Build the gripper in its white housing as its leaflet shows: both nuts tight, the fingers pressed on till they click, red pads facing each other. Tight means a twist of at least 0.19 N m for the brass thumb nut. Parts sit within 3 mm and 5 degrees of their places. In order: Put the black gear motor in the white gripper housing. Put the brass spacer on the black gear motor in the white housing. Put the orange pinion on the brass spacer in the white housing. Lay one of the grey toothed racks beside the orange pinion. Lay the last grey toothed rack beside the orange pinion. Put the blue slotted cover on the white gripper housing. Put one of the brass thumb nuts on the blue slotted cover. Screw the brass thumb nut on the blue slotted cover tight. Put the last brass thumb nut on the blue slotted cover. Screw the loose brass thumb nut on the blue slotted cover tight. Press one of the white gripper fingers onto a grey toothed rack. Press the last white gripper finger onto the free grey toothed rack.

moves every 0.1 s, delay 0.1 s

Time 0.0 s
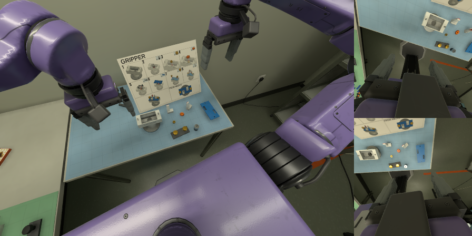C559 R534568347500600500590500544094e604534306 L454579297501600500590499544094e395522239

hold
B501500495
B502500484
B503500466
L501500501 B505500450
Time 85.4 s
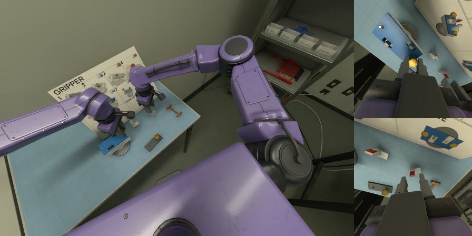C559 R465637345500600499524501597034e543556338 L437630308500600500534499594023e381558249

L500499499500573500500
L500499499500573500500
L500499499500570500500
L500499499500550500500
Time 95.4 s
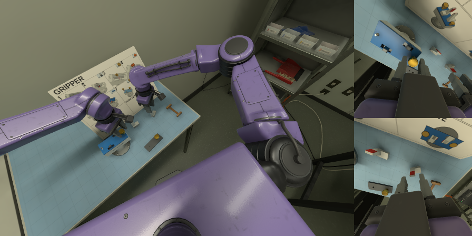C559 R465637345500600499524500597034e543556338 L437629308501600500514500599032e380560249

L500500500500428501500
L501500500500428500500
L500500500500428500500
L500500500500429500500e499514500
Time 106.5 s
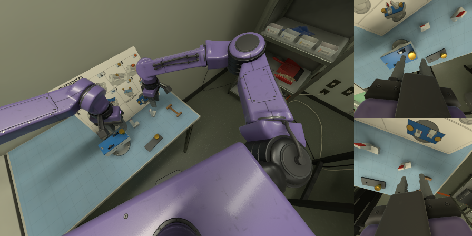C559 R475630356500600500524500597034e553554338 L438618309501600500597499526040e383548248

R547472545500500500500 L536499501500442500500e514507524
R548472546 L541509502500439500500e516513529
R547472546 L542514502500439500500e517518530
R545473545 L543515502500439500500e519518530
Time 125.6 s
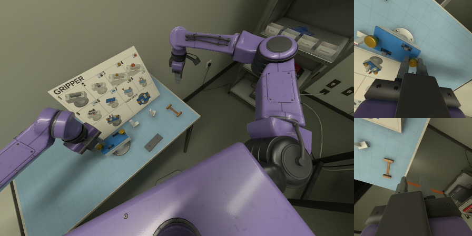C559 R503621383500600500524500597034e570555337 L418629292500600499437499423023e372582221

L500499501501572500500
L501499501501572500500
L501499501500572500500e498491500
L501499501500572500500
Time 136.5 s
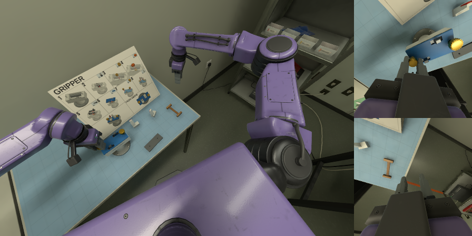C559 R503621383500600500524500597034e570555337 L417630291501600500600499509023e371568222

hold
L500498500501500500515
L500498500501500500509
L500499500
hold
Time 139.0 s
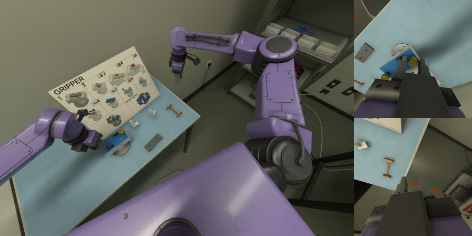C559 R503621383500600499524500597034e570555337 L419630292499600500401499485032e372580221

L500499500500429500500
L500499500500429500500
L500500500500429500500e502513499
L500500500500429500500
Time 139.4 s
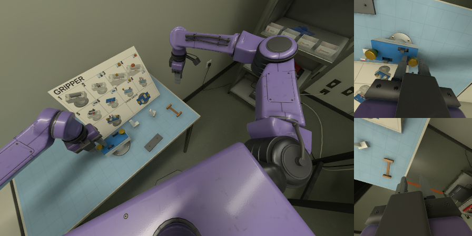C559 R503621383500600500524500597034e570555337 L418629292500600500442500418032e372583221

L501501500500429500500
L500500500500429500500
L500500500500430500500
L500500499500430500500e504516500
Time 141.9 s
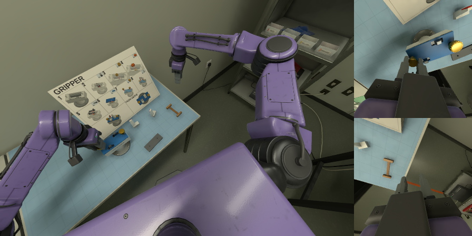C559 R503621383500600500524500597034e570555337 L417630292501600500600499496023e378601222

L500499500500571501500
L500499500500572501500
L500499500500572501500
L500499500500572501500
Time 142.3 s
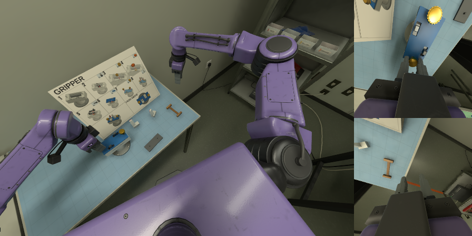C559 R503621383500600500524500597034e570555337 L417630292501600500566499425023e375593221

L500499501500571501500
L500499501500571501500
L500499500501571501500e497487500
L500499500501572500500
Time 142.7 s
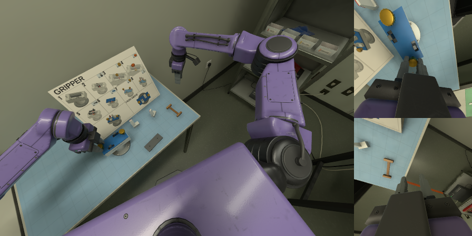C559 R503621383500600500524500597034e570555337 L418630293500600499492499400023e373587222

L500499500501572500500
L501499500501572500500
L501499500501572500500
L501499500501572500500e499489501
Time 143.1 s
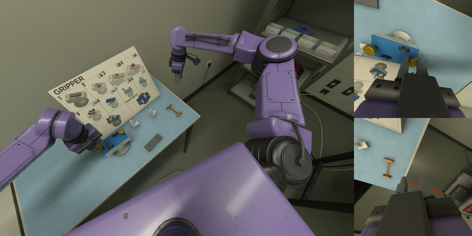C559 R503621383500600500524500597034e570555337 L418630292499600500422499437023e372582221

L501499500500572500500
L500499500500571500500
L501499500500571500500
L501499500500571500500e499490501
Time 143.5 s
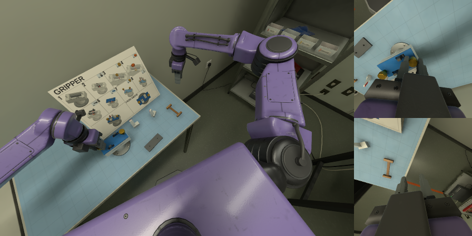C559 R503621383500600500524500597034e570555337 L419630291499600500401499513023e372579221

L501499500500572500500
L500499500500572500500
L501499500500572500500
L501499500500572500500e499491500
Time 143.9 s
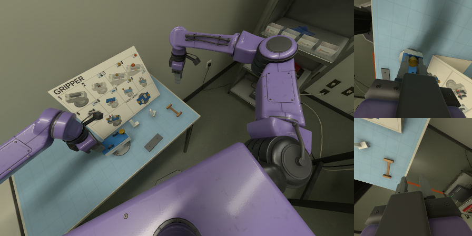C559 R503621383500600499524500597034e570555337 L418630291500600501441499581023e371575221

L501499500500572500500
L501499500500572500500
L501499500500571500500e499493499
L501499500500571500500
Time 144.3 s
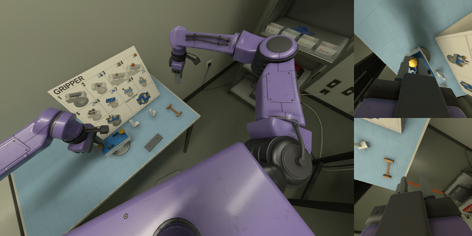C559 R503621383500600500524500597034e570555337 L417630290500600501518499598023e371572222

L501499500500571500500
L501499500500572500500
L501499500500572500500e499492500
L501499500500569500500
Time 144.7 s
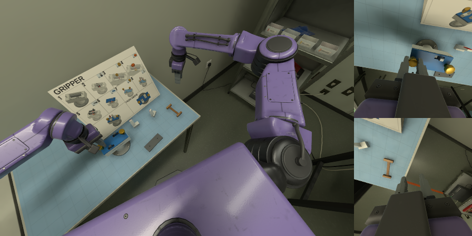C559 R503621383500600500524500597034e570555337 L417630291501600500583499556023e371570222

L500499500500550500500
L500499501500529500500
hold
hold
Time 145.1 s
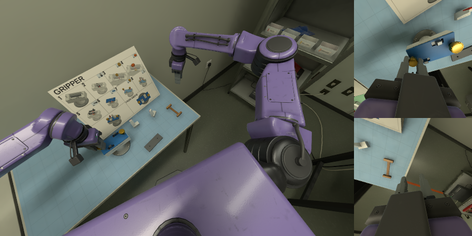C559 R503621383500600499524500597034e570555337 L417630291501600500599499515023e371568222

hold
hold
hold
hold
L501499500
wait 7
L501498500501500500514
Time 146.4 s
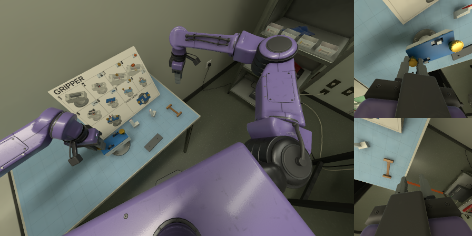C559 R503621383500600500524500597034e570555337 L417630291501600500599499514023e371568222

L501498500500500500510
L500499500
hold
L499501500500496500500
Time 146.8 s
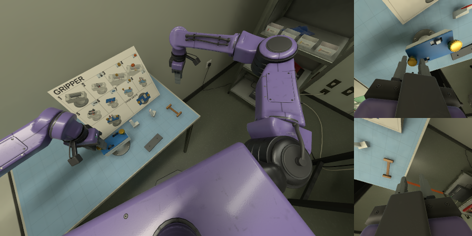C559 R503621383500600500524500597034e570555337 L417629291501600500599499514033e371568222

L500500500500489500500
L500500500500480500500
L500500500500474500500
L500500500500475500500e499506500
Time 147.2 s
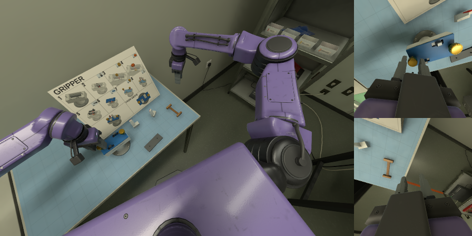C559 R503621383500600499524500597034e570555337 L417629291501600500596499527033e371568222

L500500500500483500500
hold
hold
hold
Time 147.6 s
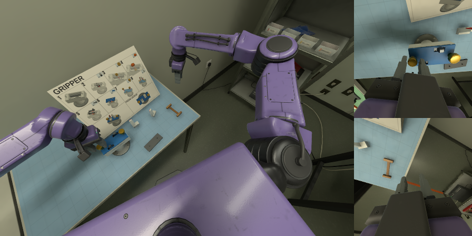C559 R503621383500600500524500597034e570555336 L417629291501600500589499545033e371569222

hold
hold
hold
L499501500
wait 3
L500500499500499500467
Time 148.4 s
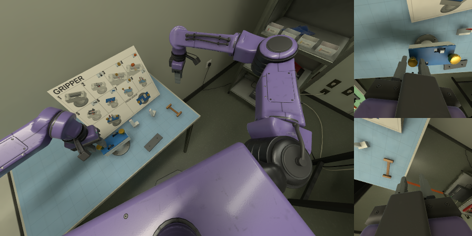C559 R503621383500600499524500597034e570555337 L416629291501600500589499545033e371569222

hold
hold
L500500500500500500500
L500500500500502500500
L500500500500519500500
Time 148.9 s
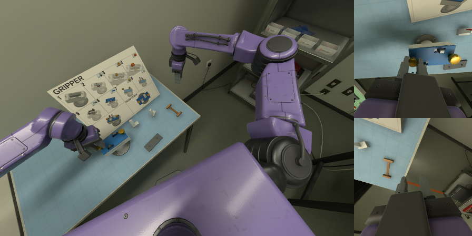C559 R503621383500600499524500597034e570555336 L416629291501600500589499545023e371569222

L500500500500538500500
L500500500500539500500
L500500499500527500500
hold
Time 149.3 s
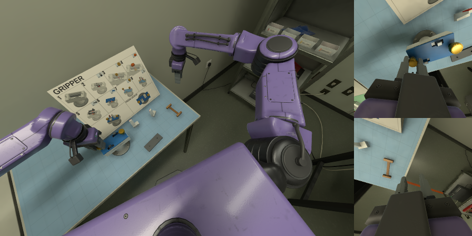C559 R503621383500600499524500597034e570555336 L416629291501600500599499511023e371568222

hold
hold
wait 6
L500500500500500500515
L500500500500500500510
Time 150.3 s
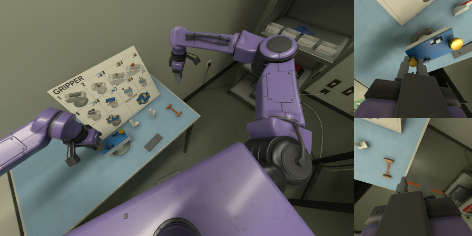C559 R503621383500600499524500597034e570555336 L416629291501600500600499508023e371568222

hold
hold
L500499500500497500500
L500499500500490500500
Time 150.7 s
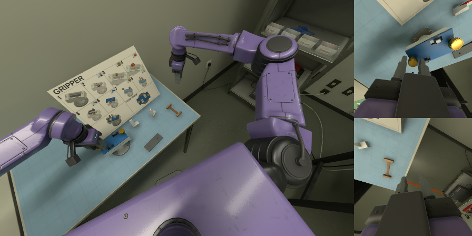C559 R503621383500600499524500597034e570555336 L416629291501600500600499509033e371568222

L500500500500478500500
L500500500500464500500e499506500
L500500500500451500500
L500500499500444500500
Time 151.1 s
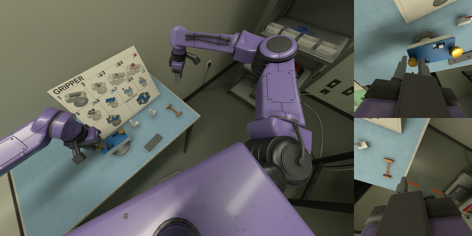C559 R503621383500600500524500597034e570555337 L417629291501600500591499541033e371569222

L500500499500441500500
L501500499500441500500e500509498
L501500500500441500500
L500500500500441500500
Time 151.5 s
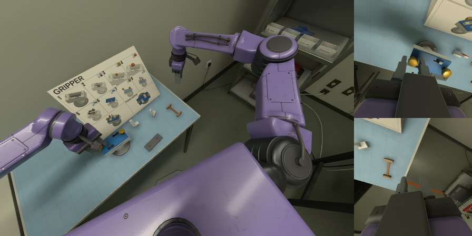C559 R503621383500600499524500597034e570555337 L417630290500600501546499589033e371572222

L500500501500440500500
L500500500500440500500
L500500500500447500500
L500500500501465500500
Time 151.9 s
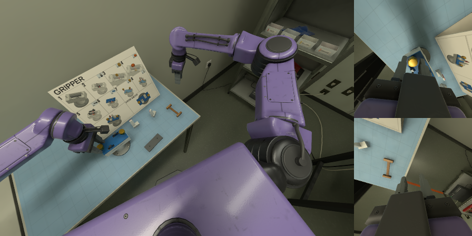C559 R503622383500600499524500597034e570555337 L418630290500600501482499598033e371574222

hold
hold
L500500500500499500500
hold
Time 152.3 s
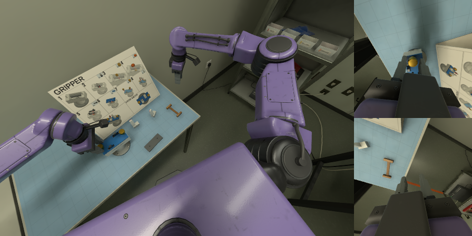C559 R503622383500600500524500597034e570555337 L418630291500600501467499594033e371574221

L500500500500500500467
hold
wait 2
L500499500500501500500
L500499500500515500500e500501500
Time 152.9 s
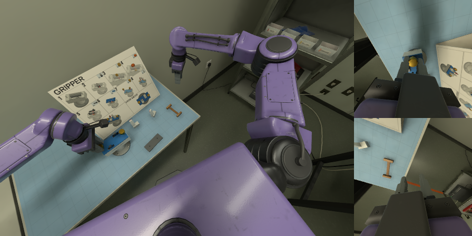C559 R503622383500600500524500597034e570555337 L418630290500600501467499594023e371574221

L500499500500533500500
L500499500500550500500
L500499500500558500500
L500499500500559500500
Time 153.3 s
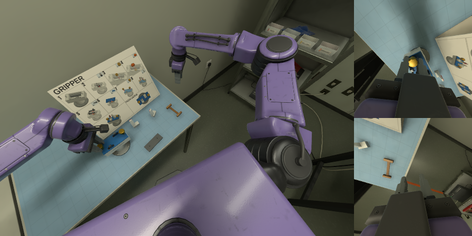C559 R503621383500600500524500597034e570555337 L417629290500600501509499600024e371573221

L500499500500559500500e500495500
L500499500500545500500
L500499500500527500500
hold
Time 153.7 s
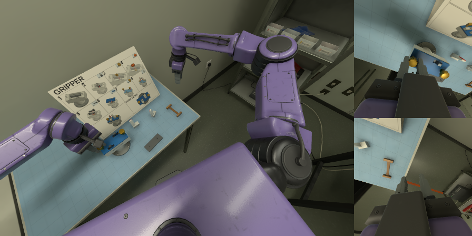C559 R503621383500600499524500597034e570555337 L417630291501600501559499581023e371572221

hold
L501500499
hold
L501500499500500500515
L501500499500500500510
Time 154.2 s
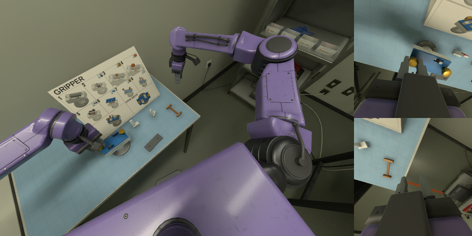C559 R503622383500600499524500597034e570555337 L417630291501600501561499579023e371572221

hold
hold
L500500500500497500500
L500500500500490500500
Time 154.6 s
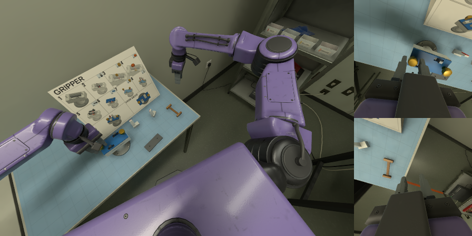C559 R503621383500600500524500597034e570555337 L417630290500600501561499579033e371572222

L500500500500482500500
L500500500500476500500
L500500500500477500500
L500500500500484500500
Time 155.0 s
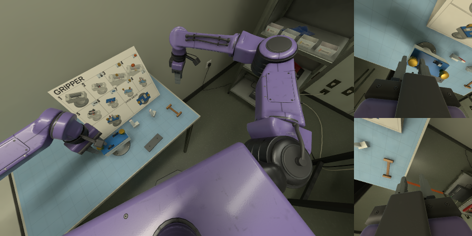C559 R503621383500600500524500597034e570555337 L417630290500600501545499589033e371572222

hold
hold
hold
L500499500500500500467
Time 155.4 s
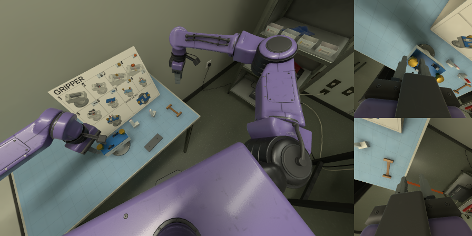C559 R503621383500600499524500597034e570555337 L417630290500600501535499594033e371572222

hold
hold
hold
L500499500500501500500
L500499500500515500500
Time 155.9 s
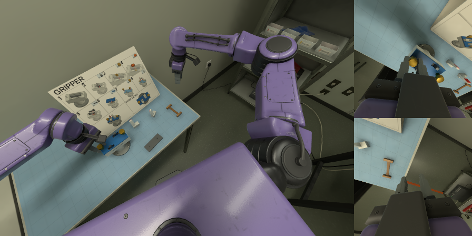C559 R503621383500600499524500597034e570555337 L417630290500600501536499593023e371572222

L500499500500533500500
L500499500500550500500e500497500
L501499500500558500500
L501499500500559500500
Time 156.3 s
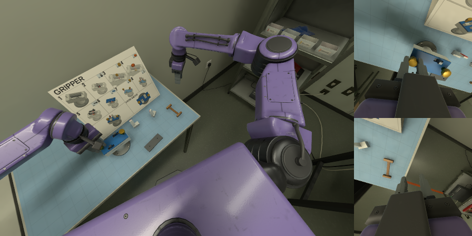C559 R503621383500600499524500597034e570555337 L417630291501600500571499570024e371571222

L501499500500559500500
L500499500500545500500
L500500500500527500500
hold
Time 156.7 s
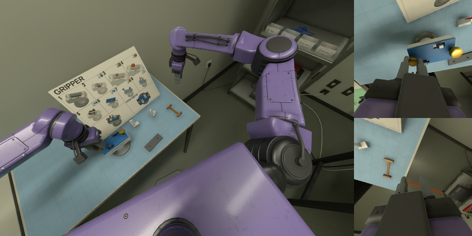C559 R503621383500600500524500597034e570555337 L417630291501600500597499524023e371569222

L501500500
hold
hold
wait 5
L501500500500501500514
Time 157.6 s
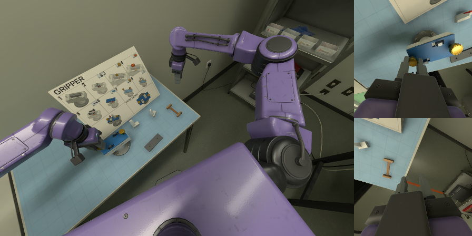C559 R503621383500600500524500597034e570555337 L417630291501600500598499521023e371569222

L501500500500501500509
hold
hold
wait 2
L500501500500477500500
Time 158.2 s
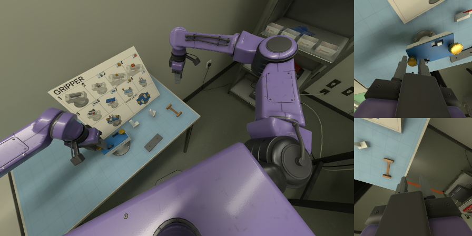C559 R503621383500600499524500597034e570555337 L417630291501600500598499520032e371569222

L500502500500459500467
L500502500500459500500
L501502500501475499500
L501502500500490500500
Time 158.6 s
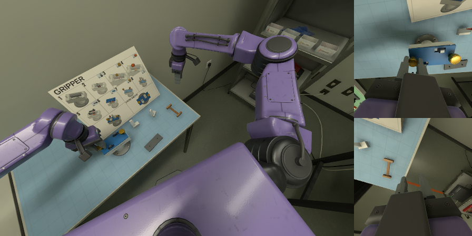C559 R503621383500600500524500597034e570555337 L417630291501600500585499553023e371570222

L501502500500498500500
L500502500500507500500e501505500
L500502500500515500500
L500502500500522500500
